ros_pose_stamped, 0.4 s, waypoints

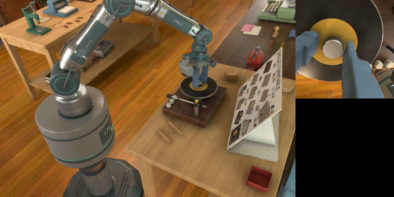R 576 210 108, -7 -10 -99, -58 -80 12, 43. Base. Camera 662 -810 876, -24 73 -63, 97 23 -10
pose: {position: {x: 0.5765, y: 0.2096, z: 0.1083}, orientation: {x: 0.949, y: -0.309, z: -0.017, w: 0.059}}
gripper: {position: 0.0434}
base: {forward: 0.0000, left: 0.0000, turn_left: 0.000}

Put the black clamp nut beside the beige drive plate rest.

pose: {position: {x: 0.5687, y: 0.2251, z: 0.1082}, orientation: {x: 0.696, y: -0.715, z: -0.045, w: 0.043}}
base: {forward: -0.0001, left: 0.0000, turn_left: 0.000}
